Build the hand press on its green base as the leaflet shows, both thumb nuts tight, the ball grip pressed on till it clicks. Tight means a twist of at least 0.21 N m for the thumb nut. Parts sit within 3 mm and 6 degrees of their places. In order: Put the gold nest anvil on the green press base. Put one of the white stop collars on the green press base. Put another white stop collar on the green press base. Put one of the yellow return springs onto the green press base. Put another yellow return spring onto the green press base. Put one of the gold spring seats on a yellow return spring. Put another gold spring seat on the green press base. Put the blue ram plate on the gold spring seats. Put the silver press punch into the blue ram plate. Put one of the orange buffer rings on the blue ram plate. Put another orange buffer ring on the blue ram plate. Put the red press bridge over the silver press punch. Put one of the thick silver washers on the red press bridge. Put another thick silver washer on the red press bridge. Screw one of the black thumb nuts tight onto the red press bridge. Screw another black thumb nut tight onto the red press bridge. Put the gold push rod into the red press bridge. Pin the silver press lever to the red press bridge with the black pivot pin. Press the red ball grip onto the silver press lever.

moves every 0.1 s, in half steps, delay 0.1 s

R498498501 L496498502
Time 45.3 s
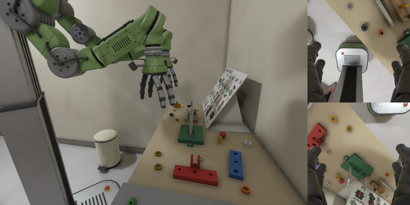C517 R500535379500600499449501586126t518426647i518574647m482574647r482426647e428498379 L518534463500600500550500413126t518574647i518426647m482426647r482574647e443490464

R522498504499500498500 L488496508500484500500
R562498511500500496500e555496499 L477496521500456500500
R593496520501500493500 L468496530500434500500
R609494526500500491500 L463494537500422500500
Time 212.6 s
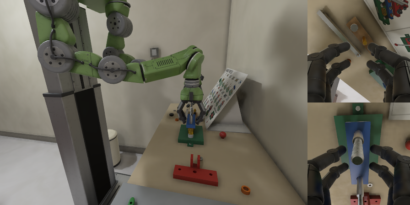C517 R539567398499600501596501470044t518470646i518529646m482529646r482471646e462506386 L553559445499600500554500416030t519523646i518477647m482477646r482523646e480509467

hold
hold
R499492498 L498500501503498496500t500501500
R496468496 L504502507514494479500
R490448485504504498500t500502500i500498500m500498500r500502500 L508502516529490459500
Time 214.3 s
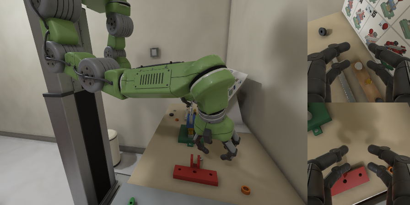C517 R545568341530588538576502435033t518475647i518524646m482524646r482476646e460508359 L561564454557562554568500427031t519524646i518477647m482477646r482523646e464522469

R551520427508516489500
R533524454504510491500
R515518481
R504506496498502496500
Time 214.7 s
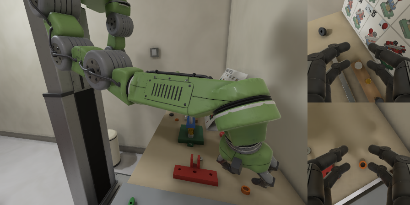C517 R556572325541582541569502428034t518475647i518525646m482525646r482475646e470504346 L561564454557562554568501427031t519524646i518477647m482477646r482523646e464522469

hold
hold
hold
hold
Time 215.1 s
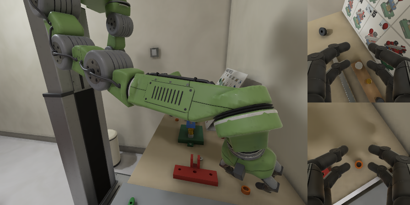C517 R556573325542582540569500427034t518475647i518525646m482525646r482475646e470504346 L560564454557562554568500427031t519524646i518477647m482477646r482523646e464522469

R502500504
R503500505
hold
hold
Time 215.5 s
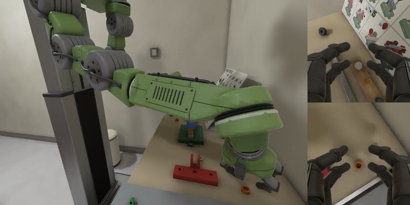C517 R557573325542582540569500428034t518475647i518525646m482525646r482475646e471504346 L561564454557562554568501427031t519524646i518477647m482477646r482523646e464522469

hold
L499520503
L502538504
L502538504
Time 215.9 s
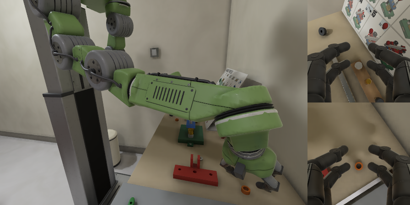C517 R557573325542582540569500428034t518475647i518525646m482525646r482475646e471504347 L561565454557562554568500427031t519524646i518477647m482477646r482523646e464523469

L501524502
hold
L496504502t500497500i500503500m500502500r500498500
L496502502t500492500i500509500m500508500r500492500
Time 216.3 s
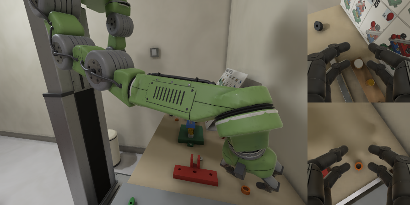C517 R557573325542582540569500427034t518475647i518525646m482525646r482475646e471504347 L561571454557562554568501427031t519524646i518477647m482477646r482523646e464524468

Lt500488500i500512500m500512500r500489500
L498502501t500495500i500506500r500490500
Lt500495500i500505500m500505500r500495500
Lt500499500i500503499m500503499r500497499
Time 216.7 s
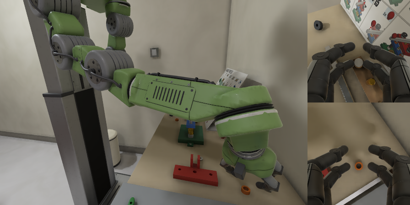C517 R557573325542582540569500427034t518475647i518525646m482525646r482475646e471504347 L561572454557562554568500427011t519514647i518487647m482485647r482516647e464524469

L499500503t500495498i500508497m500508497r500492497
Lt500492496i500512494m500513494r500487494
Lt500492496i500512494m500515493r500485493
L498496501
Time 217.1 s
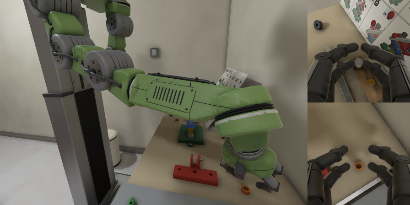C517 R557573325542582540569500427034t518475647i518525646m482525646r482475646e471504346 L561572454557562554568500427000t519509645i518494644m482486647r482515647e464524469

L498476501r500486494e500490500
Re502504499 L496454500e496484502
L479440495e490484507
Re502506499 L455442487e479486513
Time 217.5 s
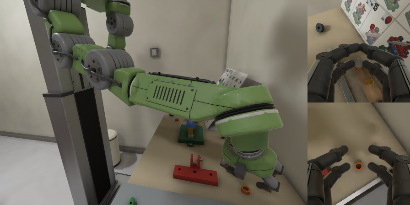C517 R557573325541582540569500428034t518475647i518525646m482525646r482475646e470505347 L560566454557562553568500427000t519508644i518495643m482486646r482514646e463522469

L424454473
L400472465
L390480459
L391478456
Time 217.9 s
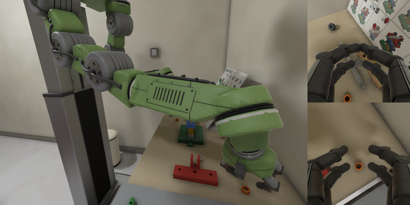C517 R557573325542582540569500428034t518475647i518525646m482525646r482475646e470505347 L547558449558562553568500427000t519508644i518495643m482486646r482514646e458520473

L399476446
L417472432
L452470412
L487468399
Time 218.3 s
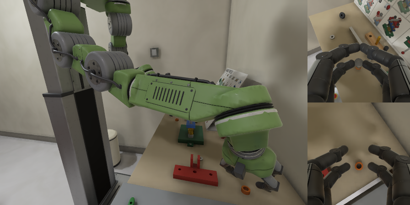C517 R557573325541582540569500428034t518475647i518525646m482525646r482475646e471505347 L526553438558562553568500426000t519508644i518495643m482486646r482514646e457516475

L522468393
L544468397
L557470400
L561476407
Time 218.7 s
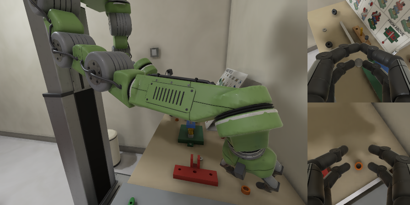C517 R557573325542582540569500427034t518475647i518525646m482525646r482475646e470505347 L529547417557562554569501427000t519508644i518495643m482486646r482514646e465511455

L551494423
L536516446
L519532475
L505536493
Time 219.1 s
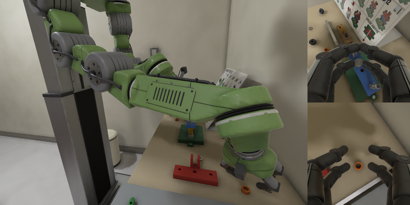C517 R557573325542582540569500427034t518475647i518525646m482525646r482475646e470505347 L539546400556562555569501428000t519508644i518495643m482486646r482514646e473508437

L497524504
L497508504
hold
hold
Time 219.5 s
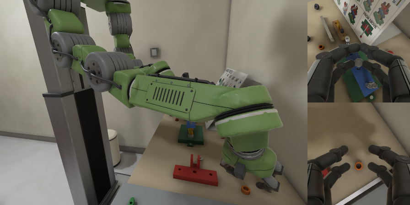C517 R557573325542582540569500427034t518475647i518525646m482525646r482475646e470505347 L540551399557562554568501427000t519508644i518495643m482486646r482514646e473510437

R497520499 L498502501
R496540500 L496504502
R496538502 L496508502
R499520503 L499512503
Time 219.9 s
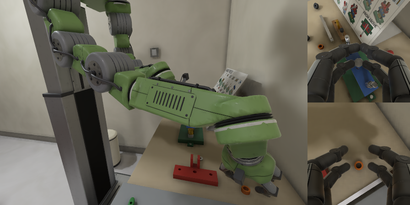C517 R557577325541582540569501428034t518475647i518525646m482525646r482475646e471506346 L540552399557562554568501427000t519508644i518495643m482486646r482514646e473510437

R499508503 L499524503
R497502504t500503499i500498500m500498500r500502500 L499534503
R497502504t500509500i500492501m500493501r500507501 L499532503
Rt500512500i500489500m500489500r500511500 L499522503
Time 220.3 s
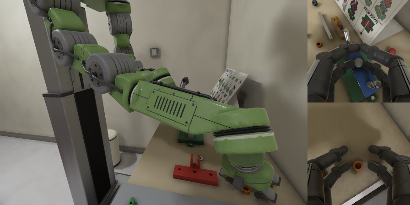C517 R557580325542582540569500428033t518475647i518525646m482525646r482475646e472506346 L540557399557562554568501427000t519508644i518495643m482486646r482514646e473512436

Rt500510500i500489500m500489500r500511500 L498510501
R497504504t500503499i500494498m500494498r500507498
Rt500506497i500490496m500490496r500510496
Rt500508496i500487494m500485494r500515494
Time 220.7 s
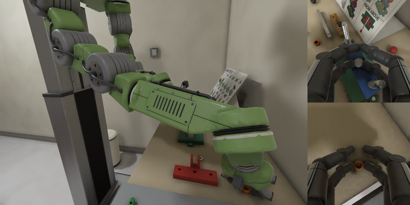C517 R557580325542582540569500427010t518487646i518513646m482516647r482484647e472506345 L540559399557562554568500427000t519508644i518495643m482486646r482514646e474512436

hold
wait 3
Lr500487495
Lt500501500i500501500m500510497r500492497
Lt500508501i500491502m500500499r500501499
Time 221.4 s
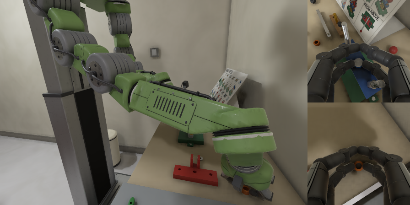C517 R557580325542582540569500427000t518492643i518505642m482514646r482485646e472506345 L540559399557562554568500427000t519508644i518495643m482486646r482514646e474512436

Lt500513502i500484503m500494500r500507500
L498504505i500484503m500493500r500507501
L498502505500500500500i500490502m500492502r500508502
Lm500492502r500507502
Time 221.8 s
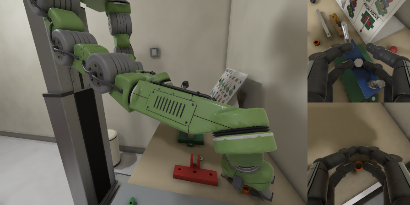C517 R557580325542582540569500427000t518492643i518505642m482514646r482485646e472506345 L540559399557562554568500427023t519520646i518481646m482483645r482518645e474513436

Lt500501501m500493502r500507502
R499498503 L499496503m500494501
R497476504 L498472505m500494501r500505501
R496450511 L500442504m500496501r500499500
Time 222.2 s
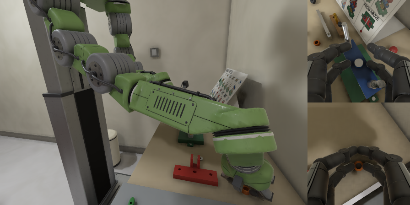C517 R557580325541582540569501427000t518492643i518505642m482514646r482485646e472506345 L540558399557562554568501427027t519521647i518479647m482477647r482524647e473513436

R488428542500500500500 L497412504495498503500m500502500
R476426581 L498400510489494510500r500497500
R468430606 L505418546479488522500m500504500
R468434615 L516446586467482532500
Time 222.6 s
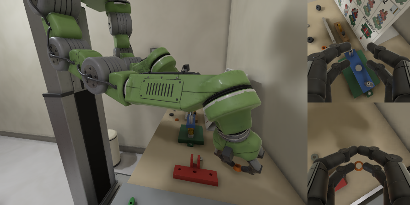C517 R553565338542582539568500427000t518492643i518505642m482514646r482485646e462508357 L541540402551570550571500429027t519521647i518479647m482477647r482522647e474505440

R470438614 L523476612459478539500m500501500
R472438613 L527488621456476538500
R470438609 L527496621455476536500
R468438610 L524496620454476534500
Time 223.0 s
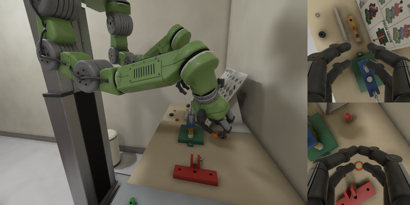C517 R548554358542582539568500427000t518492643i518505642m482514646r482485646e453509366 L544537422526590534580500439027t519521647i518479647m482478647r482522647e476504452

R467438608e476496523 L521502613454478530500e508486561
R469440607 L518514603457480526500
R470444605 L513536574469486518500
R472456597 L508554547482492509500e504530521
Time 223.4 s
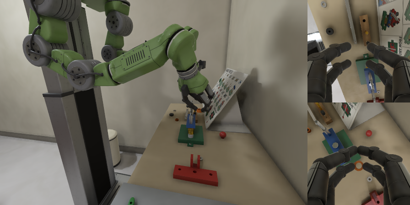C517 R541541380542582539568500427000t518492643i518505642m482514646r482485646e444508375 L548539444503600505588500452027t519521647i518479647m482478647r482522647e478502465

R482488563e478492513 L505562522493496504500e496534511
R491520527 L502562508e494530505
R497524504 L498560501
L497556499
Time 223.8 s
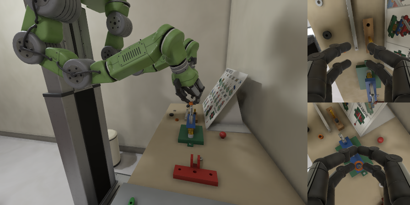C517 R538541390541582539569500427000t518492643i518505642m482514646r482485646e439508378 L549552448500600499589500454027t519521647i518479647m482478647r482522647e478508468

L497532499
R496500502
hold
hold
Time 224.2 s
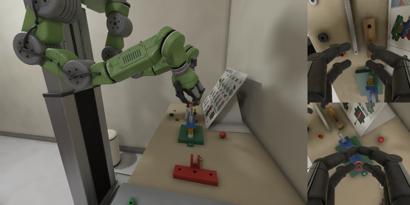C517 R538541390541582540569501427000t518492643i518505642m482514646r482485646e438508378 L549558448500600500589500454027t519521647i518479647m482478647r482522647e476512469

L497500499
hold
R497498499
R496498497
